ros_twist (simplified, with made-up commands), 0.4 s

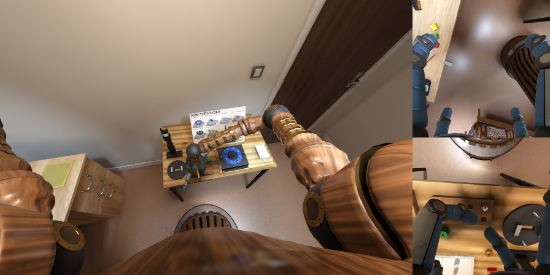R 439 14 77, 0 1 -100, 62 79 0, 23, tips 0 -21 163, 144 0 159, 0 21 163, -144 0 159. L 0 675 420, 0 -1 -100, 95 -32 1, 195, tips 0 110 179, 110 0 179, 0 -110 179, -110 0 179. Base. Camera 106 -5 989, 54 -8 -84, -13 -99 0

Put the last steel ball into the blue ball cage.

right_twist: {linear: {x: -0.008, y: 0.015, z: -0.051}, angular: {x: -0.02, y: 0.00, z: 0.04}}
right_gripper: {position: 0.024}
right_thumb: {thumb_x: 0.000, thumb_y: 0.000, thumb_z: 0.000}
right_index: {index_x: 0.000, index_y: 0.000, index_z: 0.000}
right_middle: {middle_x: 0.000, middle_y: 0.000, middle_z: 0.000}
right_ring: {ring_x: 0.000, ring_y: 0.000, ring_z: 0.000}
left_twist: {linear: {x: 0.000, y: -0.002, z: 0.001}, angular: {x: 0.00, y: 0.00, z: 0.00}}
left_gripper: {position: 0.195}
left_thumb: {thumb_x: 0.000, thumb_y: 0.000, thumb_z: 0.000}
left_index: {index_x: 0.000, index_y: 0.000, index_z: 0.000}
left_middle: {middle_x: 0.000, middle_y: 0.000, middle_z: 0.000}
left_ring: {ring_x: 0.000, ring_y: 0.000, ring_z: 0.000}
cmd_vel: {linear: {x: 0.000, y: 0.000}, angular: {z: 0.000}}
